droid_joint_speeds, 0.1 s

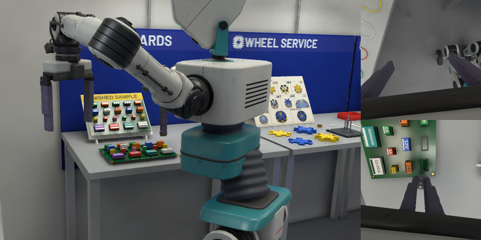R joints 89 55 -90 97 90 -90 -5, 477 -301 81, -1 -1 -100, 72 -69 0, 15. L joints 13 118 7 118 124 -94 28, 309 391 270, 0 0 -100, 0 -100 0, 128. Torso joints 303. Base. Camera -524 1145 529, 52 -82 -22, -84 -54 3

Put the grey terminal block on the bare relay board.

[-0.06, -0.64, 0.01, -0.58, -0.07, 0.02, -0.38, 1.00, 0.00, 0.00, 0.00, 0.00, 0.00, 0.00, 0.00, 0.00, 0.000, 0.000, 0.000, 0.00]
